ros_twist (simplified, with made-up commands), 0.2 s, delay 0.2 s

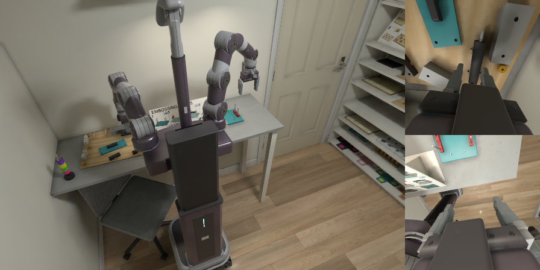R 231 -471 329, 0 0 -100, 0 -100 0, 94. L 512 276 70, -1 0 -100, 99 -11 -1, 43. Base. Camera -912 194 1094, 73 -23 -65, -34 -94 -5

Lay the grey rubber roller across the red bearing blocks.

right_twist: {linear: {x: -0.002, y: -0.001, z: 0.000}, angular: {x: 0.00, y: 0.00, z: 0.00}}
right_gripper: {position: 0.094}
left_twist: {linear: {x: 0.000, y: 0.001, z: -0.002}, angular: {x: 0.00, y: 0.00, z: 0.01}}
left_gripper: {position: 0.043}
cmd_vel: {linear: {x: 0.000, y: 0.000}, angular: {z: 0.00}}
